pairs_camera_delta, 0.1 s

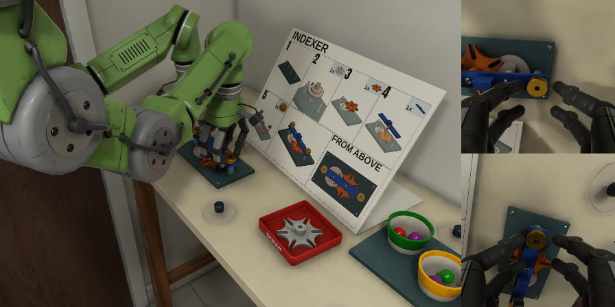R -16 -1 907, -5 80 60, -61 45 -65, 35, tips 19 -25 146, 18 26 146, -18 25 147, -18 -25 147. L -74 -71 1010, 12 77 62, -60 -44 67, 35, tips 19 26 147, 18 -26 147, -18 -25 147, -18 25 146. Base. Camera 569, -1 -83 -56

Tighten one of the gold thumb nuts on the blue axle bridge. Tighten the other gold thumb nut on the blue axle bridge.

R: position x=-3 y=+5 z=-6 rotation rx=+0.0 ry=-24.8 rz=-16.9 grip=+1 index index_x=+0 index_y=+0 index_z=+0 middle middle_x=+0 middle_y=-1 middle_z=-1 ring ring_x=+0 ring_y=+1 ring_z=-1 | L: position x=-6 y=-2 z=+5 rotation rx=-0.5 ry=-24.8 rz=-16.9 grip=+1 index index_x=+0 index_y=+0 index_z=+0 middle middle_x=+0 middle_y=+0 middle_z=+0 ring ring_x=+0 ring_y=+0 ring_z=+0 | base forward=+0 left=+0 turn_left=+0.0
